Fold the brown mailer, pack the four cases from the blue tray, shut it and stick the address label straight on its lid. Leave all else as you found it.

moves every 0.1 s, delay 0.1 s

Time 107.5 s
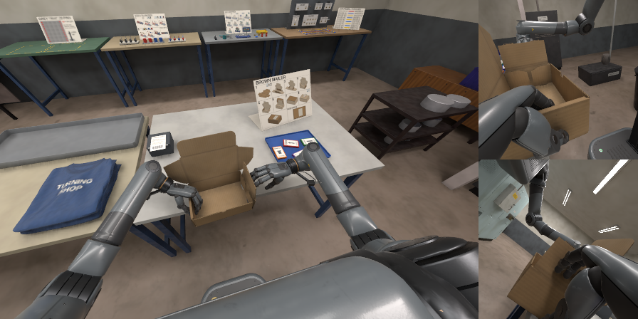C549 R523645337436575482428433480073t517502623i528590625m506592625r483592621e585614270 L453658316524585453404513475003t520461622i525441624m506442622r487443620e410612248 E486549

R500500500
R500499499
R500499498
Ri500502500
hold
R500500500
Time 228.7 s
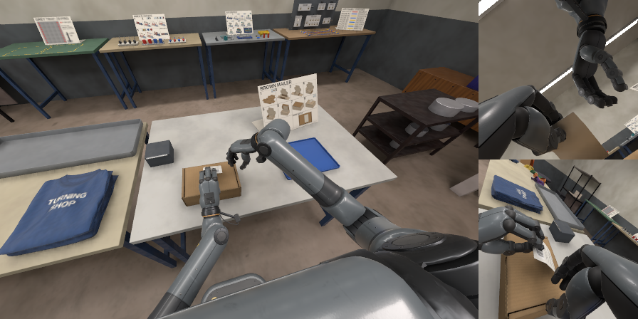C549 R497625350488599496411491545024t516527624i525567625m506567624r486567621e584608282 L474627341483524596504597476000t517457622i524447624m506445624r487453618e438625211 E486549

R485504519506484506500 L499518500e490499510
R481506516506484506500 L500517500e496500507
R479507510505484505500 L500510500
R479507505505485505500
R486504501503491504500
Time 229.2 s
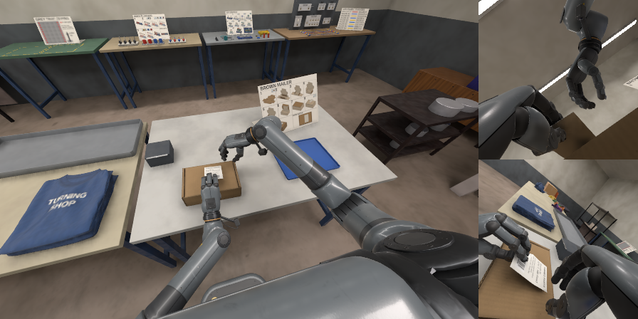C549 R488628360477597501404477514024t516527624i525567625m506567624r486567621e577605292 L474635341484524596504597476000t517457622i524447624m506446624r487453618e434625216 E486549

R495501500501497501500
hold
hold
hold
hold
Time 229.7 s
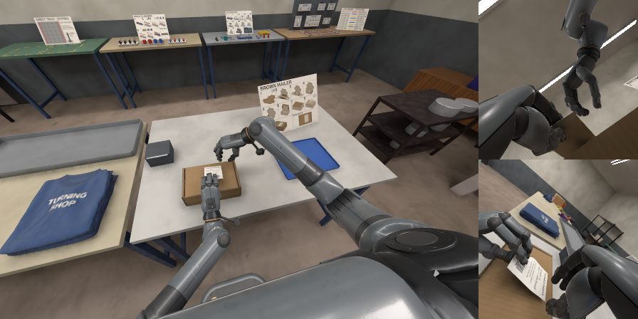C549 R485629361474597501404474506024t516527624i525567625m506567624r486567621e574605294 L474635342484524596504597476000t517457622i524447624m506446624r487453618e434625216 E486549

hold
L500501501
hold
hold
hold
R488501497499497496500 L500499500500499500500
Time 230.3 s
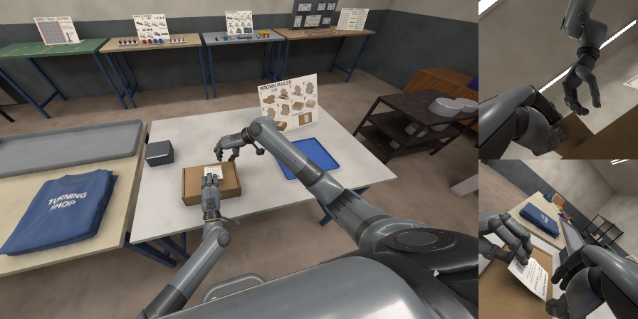C549 R485629361474597501404474506024t516527624i525567625m506567624r486567621e574605294 L474636342484524596504597476000t517457622i524447624m506446624r487453618e434625216 E486549

R475502495498493491500 L501499501
R471505495498492488500 L500500502500499500500
R473508495497492488500 L500501503500499500500t505476488i498522488m500514491
R479514495497492488500 L500500501500499500500
R485519495498493490500
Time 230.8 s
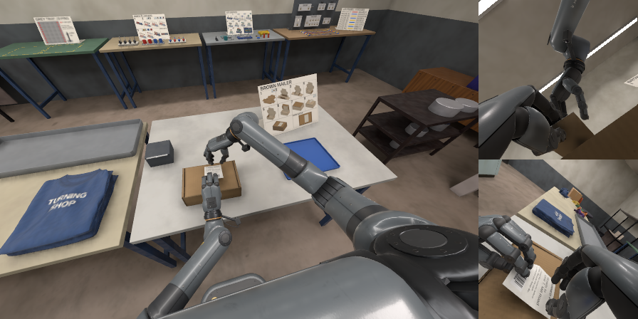C549 R474632358490599495401490495024t516526624i525567625m506567624r486567621e564600302 L474636343482524595504597476000t517457622i524447624m506446624r487453618e435625217 E486549

R492520496499496494500
R498518498 L501500500
R500518500
R501517500
R501510500
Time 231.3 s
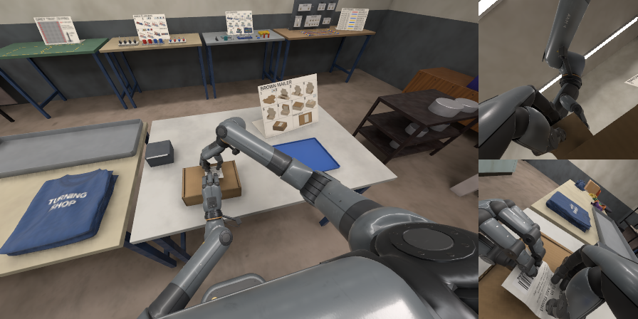C549 R470642357500600493401500488023t516526624i525567625m506566624r486567621e557599305 L474636343482524595504597476000t517457622i524447624m506446623r487453618e435625217 E486549

Rt500501500
hold
L500499500
Ri500501500m500502502 Lt504481492i499517491m500510494
L500498500t501493498i500506498m500504498
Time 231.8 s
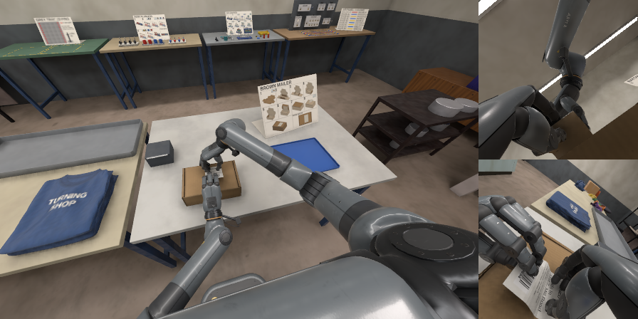C549 R470643357500600494401499488024t517526624i525566625m506566624r486567621e556599305 L474636343482524595504597476000t517457622i524447624m506446623r487453618e435625217 E486549

Rt500502500 Lt500501500i500499500m500499500r500499500
L500498500t500501500r500498500
Rm500503502 L500498500t500501500i500498500m500498500r500497500
Lt500501499i500497500m500497500r500497500
L500499501t500505499i501494500m500494500r499492501
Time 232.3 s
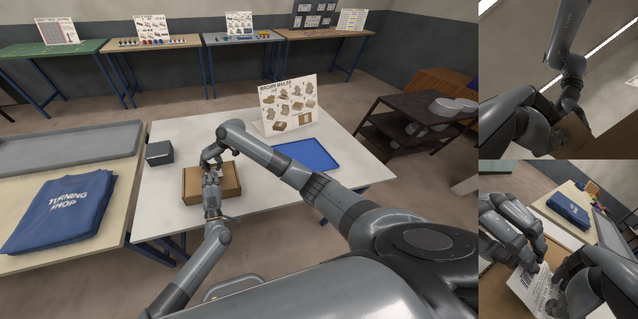C549 R470643357500600494401499488024t517526624i525567625m506566624r486567621e556599305 L474635343482524595504597476000t516461623i524445624m506444623r487451618e435625217 E486549

Rt500503500 L500499501t500513500i501488500m500488501r499485502
R502509500499500499500m500504503 L500498500t501518500i501487500m500488501r498482502
L501499496t501517501m500491501
L501499493t501513500r499492501
L502499491t501507500
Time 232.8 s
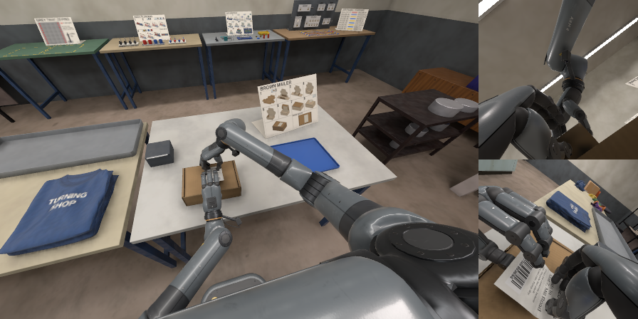C549 R470643357500600494401499488023t517527624i525567625m506566624r486567621e557599305 L474634341482524595504597476034t517481623i526430624m506430625r485432620e435625216 E486549

L503498487t500501500
Rt500503499m500505503 L507496472t500496500
Rm500506503 L508494460t500493500
Rt498499500m500507503 L497487462t500490499e488492466
R502507501t499498500 L482481472t500492499
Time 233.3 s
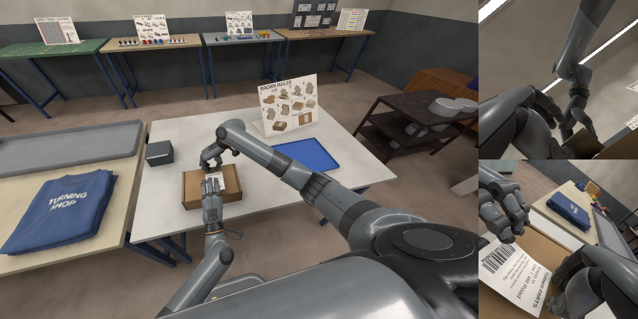C549 R469643357500600494401499488020t517530623i525567625m506565624r486567621e557599305 L476632328482524595504597476037t517484624i526430624m506430625r485429621e434624207 E486549

R501498501t499497500m500507503 L474479481t500493499
R502488498 L473478482
R503488485 L474477480
R506494472m500497499 L476478479t499498501
R508498465500499500500m500495498 L486486486t499499501
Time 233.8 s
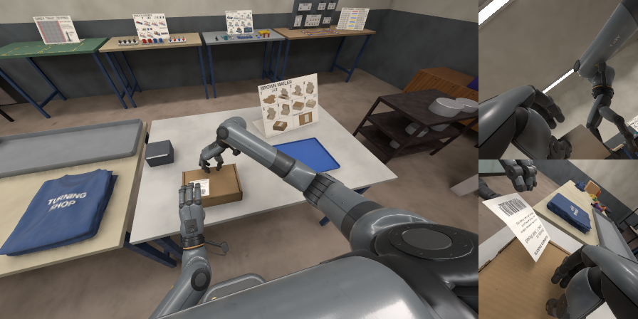C549 R471639352501600493401500488026t516527623i525567625m506572627r486567621e559600303 L462620316482525595504597476029t517475623i526430624m506430625r485429621e425617189 E486549

R507501468
R504508482 Lt500501500
R501513495 L500501502
R500515500 Lt500502500
R500514500
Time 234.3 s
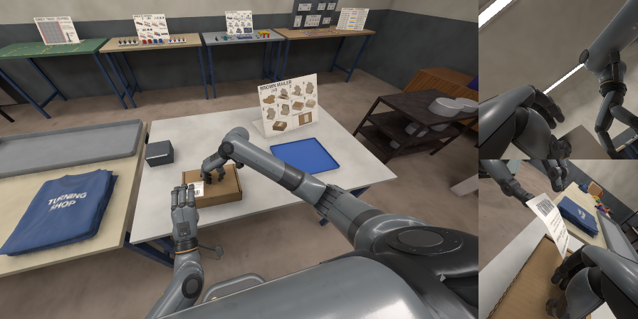C549 R473642342500600493401500488024t516527623i525567625m506567625r486567621e566605297 L460618314482524595504597476029t516476623i526430624m506430625r485429621e422614185 E486549

R501511500
L500501501
Rt501502500i500498500 Lt501501500
Rt501506499i500496499m500500501
Rt501510498i500494498m500499500
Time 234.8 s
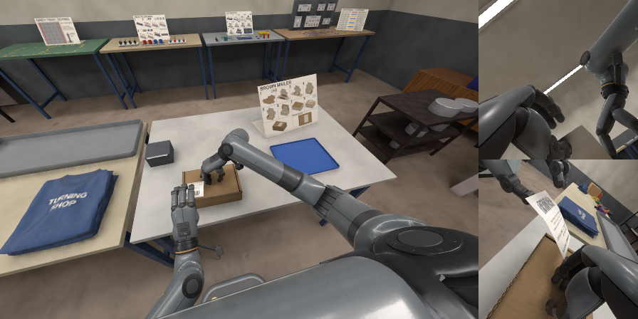C549 R472643342500600494401499487023t516526623i525566625m506565623r486567621e565605298 L460618314481524595504597476031t517477623i526430624m506430625r485429621e422614186 E486549

hold
Rt501507499i500498500 L499501503
Rt500502500i500501501
Rt500499501m500500502
Rt500498501i500503501m500501502 Lt499500501
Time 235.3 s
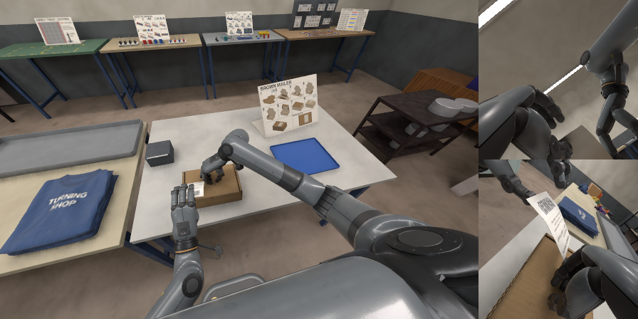C549 R472643342499600494401499487012t517534622i525561624m506564623r486566621e566605297 L460618315481524595504597476031t517477623i526430624m506430625r485429621e422614186 E486549

Rt500497501
Rt500496501i500503501
hold
Rt500495501i500504501m500502502 Lt500499499
hold
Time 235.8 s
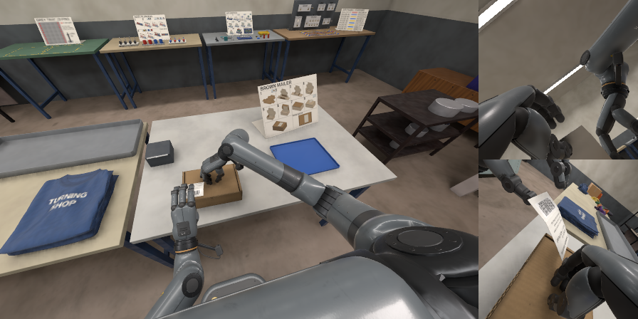C549 R472643342499600494401498487012t517534622i525562624m506564623r486566621e566605297 L460618315481524595504597476031t516478624i526430624m506430625r485429621e422614186 E486549

Rt500494501
hold
hold
R503506501
R503503501t499496501 Lt500501500
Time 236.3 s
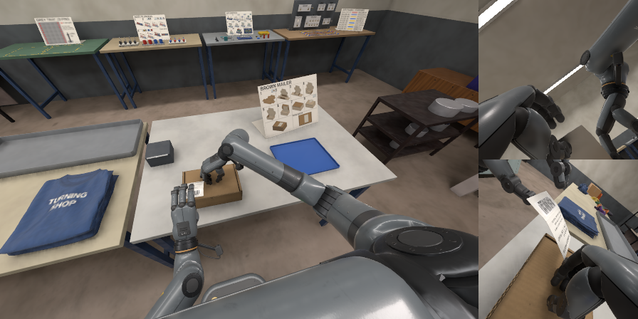C549 R472643342499600494401498487015t518532622i525563624m506564623r486566621e566605297 L460618315481524595504597476031t517477623i526430624m506430625r485429621e422614186 E486549

R502500501
R502497501
R503495504t500498501i500501500m500501501 Lt501500500
R504493508i500501500m500501500
R504493510t500499500
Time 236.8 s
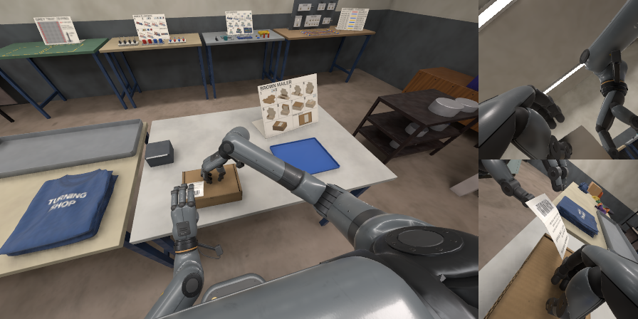C549 R474641343500600493401500487022t517527624i525566625m506566625r486567621e566605298 L460618314481524595504597476031t517478623i526430624m506430625r485429621e422614186 E486549

R503494509
hold
R501499502
hold
Lt499499500
R501499501500501501500
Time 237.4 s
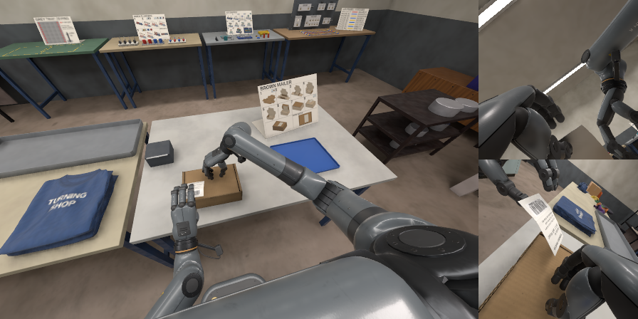C549 R475639346501600493401500488023t517527623i525566625m506567625r486567621e566603299 L460618314481524595504597476031t517478623i526430624m506430625r485429621e422614186 E486549

R508494507501504505500
R516488513502506509500 L501500502
R521485515503507511500 L507501510
R522485516503508512500 L514503518500500499500e510512519
R521486517502508512500 L517505522
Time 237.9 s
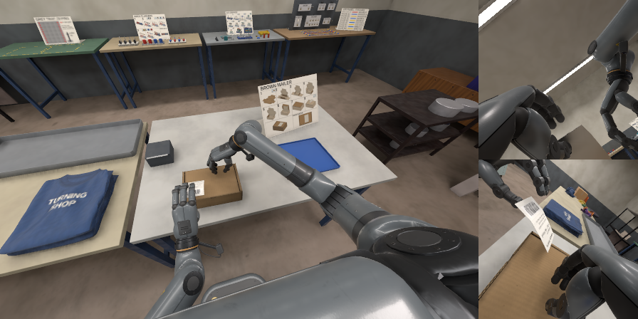C549 R481635351489599497401489495023t517527623i525566625m506567625r486567621e572604296 L461618316481524595504597476030t516477623i526430624m506430625r485429621e423615188 E486549

R518487516502507510500 L516505523t500501500
R511492510501504506500 L515506523500499499500
L515507522t501501500
L514508522
L512510522
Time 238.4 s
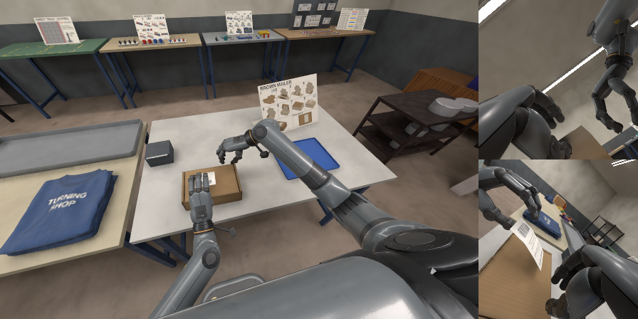C549 R488629357474597501404474505023t517527623i525566625m506567625r486567621e578606291 L469621329481524595506597477031t517477623i526430624m506430625r485429621e431622200 E486549

L510512521
L509513519500500499500
L505509512t500499500
hold
hold
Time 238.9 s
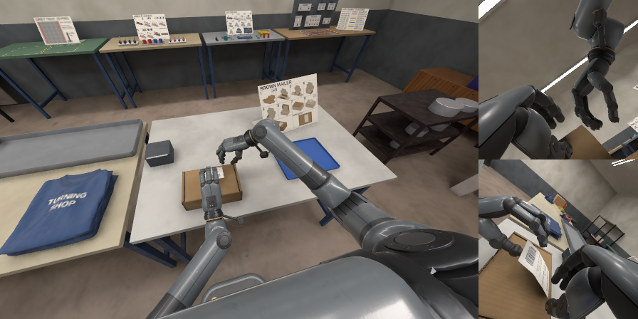C549 R487630357474597501403474505023t517527623i525566625m506567625r486567621e578606291 L475627339481524595507597477031t517478623i526430624m506430625r485429621e437625211 E486549

Lt499500500
hold
hold
L501500500
L501500499
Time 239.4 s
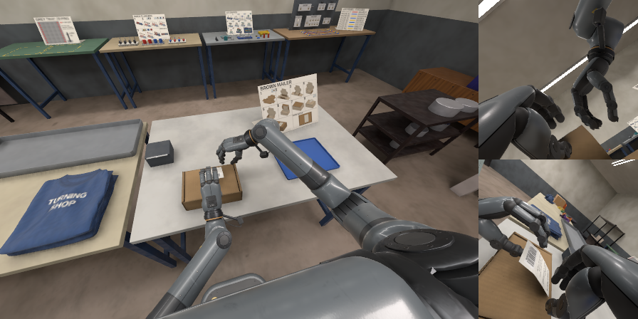C549 R487629357474597501403474505023t517527623i525566625m506567625r486567621e578606291 L475627339481524595507597477031t517477623i526430624m506430625r485429621e437625211 E486549

Lt500500501
hold
hold
hold
hold
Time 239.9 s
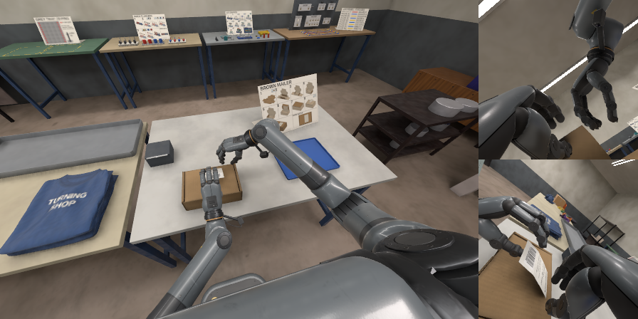C549 R487629357474597501403474505023t517527623i525566625m506567625r486567621e578606291 L475627339481524595507597477031t516477624i526430624m506430625r485429621e437625211 E486549

Lt500500499
L500504499498500500500
L500510498495500499500
L500513498491501497500e501499493
L500511498488501497500e498499493
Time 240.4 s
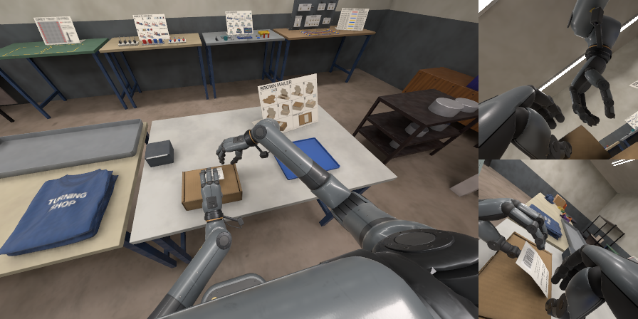C549 R487629357474597501403474505023t517527623i525566625m506567625r486567621e578606291 L475629338481528594508596473031t517477624i526430624m506430625r485429621e438625210 E486549

L500508498487500497500t501500500e498499494
L500505499487500497500e498499496
L500503500486500497500e501499496
L500502501486500497500e501500498
L500501502487500497500e495500504
